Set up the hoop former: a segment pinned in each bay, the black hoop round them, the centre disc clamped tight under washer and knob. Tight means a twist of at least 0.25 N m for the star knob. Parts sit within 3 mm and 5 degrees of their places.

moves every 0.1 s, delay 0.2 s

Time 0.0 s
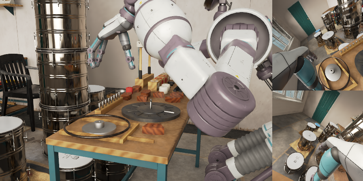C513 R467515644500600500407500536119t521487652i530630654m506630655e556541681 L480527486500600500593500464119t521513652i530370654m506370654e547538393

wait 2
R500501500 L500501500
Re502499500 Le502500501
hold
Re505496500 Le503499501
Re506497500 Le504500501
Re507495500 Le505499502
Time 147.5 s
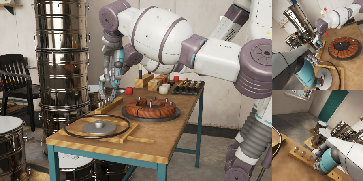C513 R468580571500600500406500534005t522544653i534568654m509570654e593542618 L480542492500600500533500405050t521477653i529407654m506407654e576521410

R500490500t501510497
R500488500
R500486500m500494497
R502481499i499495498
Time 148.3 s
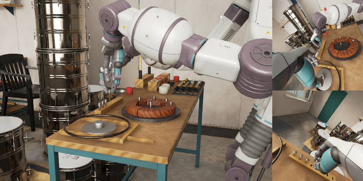C513 R469568570499600500406499534004t522544653i534567654m509569654e592540619 L480542492500600500533500405050t521477653i529407654m506407654e576521410

R531488485
R532492484
R533495484e514508499
R533497483e514508499
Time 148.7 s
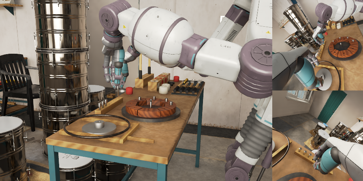C513 R481562565499600500406499534004t522544653i534567654m509570655e596543619 L481542492500600500533500405050t521477653i529407654m506407654e576521410

R533499484e516508497
R533500484e517509496
R533501484e517508496
R533501484e517508495
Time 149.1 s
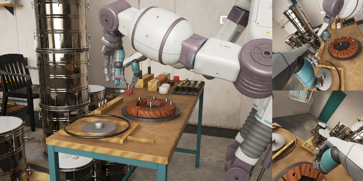C513 R495561558499600500406499534004t522544653i534567654m509569655e603547618 L480542492500600500533500405050t521477653i529407654m506407654e576521410

R533500483e517507495
R533500483e517507494
R534501483e517508494
R534500484e517507494
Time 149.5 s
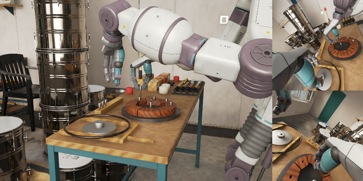C513 R509561551499600500406499534004t522544653i534567654m509569655e611550617 L480542492500600500533500405050t521477653i529407654m506407654e576520410

R534501483e517507494
R532503484e517506494
R531508485e519506494
R526512487e518505496
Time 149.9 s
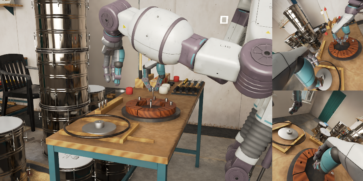C513 R523561544499600500406499534004t522544653i534567654m509569655e618553614 L480542492500600500533500405050t521477653i529407654m506407654e576521410

R520514490
R514514493
R510510495
R505506497
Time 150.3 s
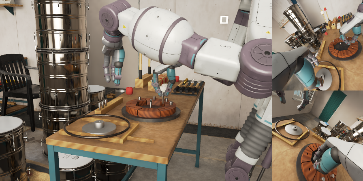C513 R533566539500600500406500534004t522544653i534567654m509569655e626555613 L481542492500600500533500405050t521477653i529407654m506407654e576521410

hold
hold
hold
R500501501501500500500
R501503501502500501500
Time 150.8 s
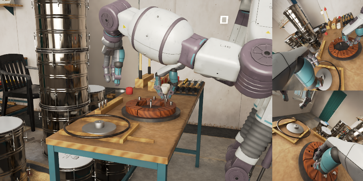C513 R534568538500600500406500534004t522544653i534567654m509569655e628556612 L480542492500600500533500405050t521477653i529407654m506407654e576521410

R501504501
R500504500
R499505500
R500506500
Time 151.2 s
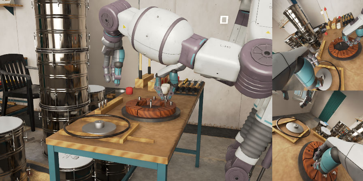C513 R535570539499600502406499534004t522544653i534567654m509569655e629556613 L480542492500600500533500405050t521477653i529407654m506407654e576521410

R500508500
R501510500
R501511500
R500510500e503500504
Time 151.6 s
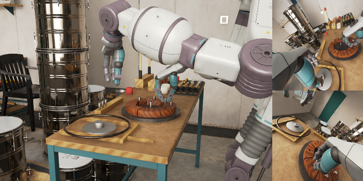C513 R534572539499600502406499534004t522544653i534567654m509569655e630556613 L480542492500600500533500405050t521477653i529407654m506407654e576521410

R499509500e501500504
R499508500e501500503
R500506499
R500504499
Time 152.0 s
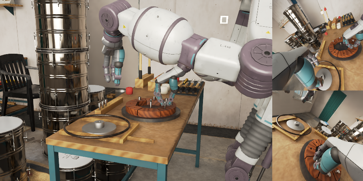C513 R534577539499600502406499534004t522544653i534567654m509569655e631556614 L480542492500600500533500405050t521477653i529407654m506407654e576521410

R501504500
R500504501
R500503501t500512496m499492496
hold
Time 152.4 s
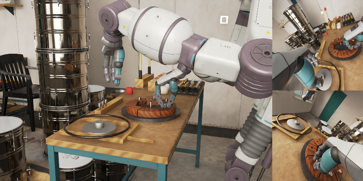C513 R535579539499600502406499534004t522544653i534567654m509569655e632556614 L480542492500600500533500405050t521477653i529407654m506407654e576521410

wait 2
R500500500t500506498i499498499m500496498
Rt501500500i500499500m501500500
Rt500499500i500501500m500501500
hold
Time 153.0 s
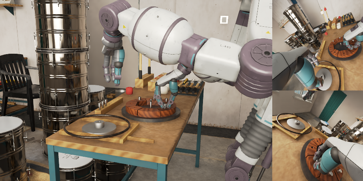C513 R535579539499600502406499534004t522544653i534567654m509570654e632556614 L480542492500600500533500405050t521477653i529407654m506407654e576521410

Rt500499500i500501500m499501500
Ri500501500m500501500
Rt500495500i500506500m500506500
Rt499491500i501515500m500511499
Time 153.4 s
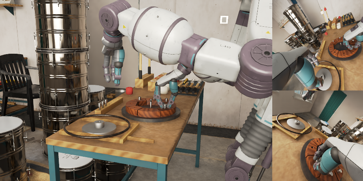C513 R535579539499600502406499534008t522542653i534569655m509571655e632556614 L480542492500600500533500405050t521477653i529407654m506407654e576521410

Rt499492500i500511500m500509500
Rt499497500i499506500m500504500
Rt500501500i499500500
hold
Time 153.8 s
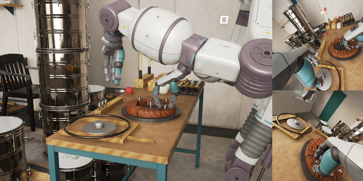C513 R535579539499600502406499534027t521534653i535581655m509581654e632556614 L480542492500600500533500405050t521477653i529407654m506407654e576521410

R500497500
R500491500499500500500
R497485501498500499500
R491481503
R480482507e480496500
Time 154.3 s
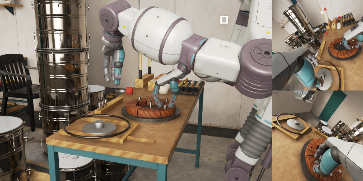C513 R535578539499600501406499534025t522535653i534580655m509581654e632556614 L480542492500600500533500405050t521477653i529407654m506407654e576521410

R469487510e475494502
R463493512e474494502
R461497514e476494502
R462499514e478494503
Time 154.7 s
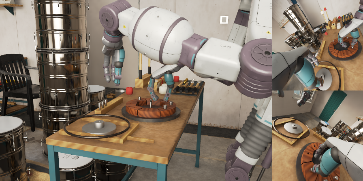C513 R527571541500600500406500534025t522535653i534580655m509581654e625555614 L481542492500600500533500405050t521477653i529407654m506407654e576521410

R462499514e478492503
R461499514e478492503
R461500514e477492503
R461500514e477492502
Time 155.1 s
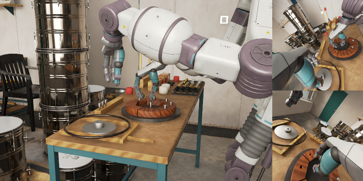C513 R511570547501600500406501534025t522535653i534580655m509581654e615552615 L480542492500600500533500405050t521477653i529407654m506407654e576521410

R461499514e478491501
R461498514e478490501
R461499513e478489501
R461500514e478489501
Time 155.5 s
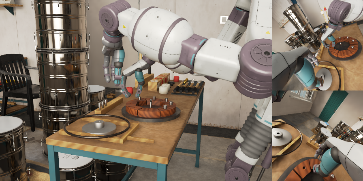C513 R495570553501600500406501534025t522535653i534580655m509581654e605548615 L480542492500600500533500405050t521477653i529407654m506407654e576521410

R461500513e478489500
R462502513e478489499
R462506512e479489498
R468512511
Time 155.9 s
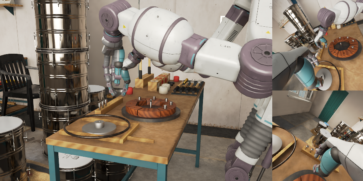C513 R479570558501600500406501534025t522535653i534580655m509581654e595543615 L480542492500600500533500405050t521477653i529407654m506407654e576521410

R478519508
R489521505
R497518502
R500512500
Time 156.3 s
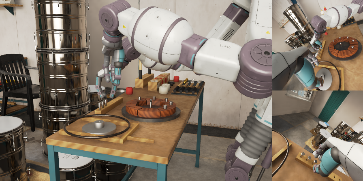C513 R466575563501600500406501534025t522535653i534580655m509581654e588539614 L480542492500600500533500405050t521477653i529407654m506407654e576521410

hold
hold
hold
Rt500503500i500496500m500497500
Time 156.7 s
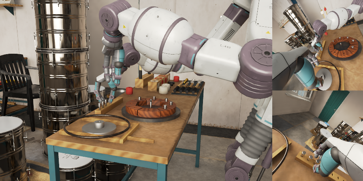C513 R465580563500600500406500534025t522535653i534580655m509581654e588540613 L481542492500600500533500405050t521477653i529407654m506407654e576521410

Rt500504500i500495500m500495500
Ri500495500m500495500
Rt500504500i500494500m500495500
Ri500495500m500495500
Rt500503500i500494500m500495500
